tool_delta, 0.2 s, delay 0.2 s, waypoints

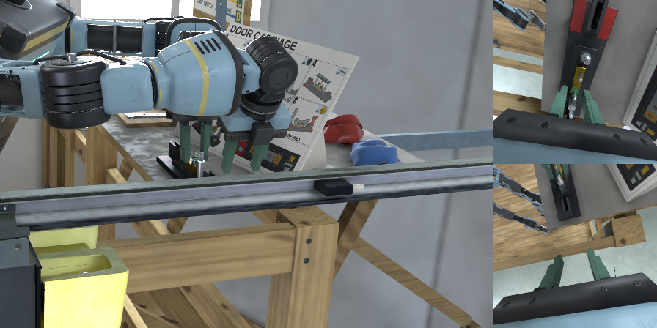R 26 447 1358, -15 93 34, 91 0 41, 45. L -62 499 1549, 4 99 -9, 91 0 41, 28. Base. Camera 555, 2 31 95, 100 -8 0

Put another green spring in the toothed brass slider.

R500500500 L516501454 B500500500
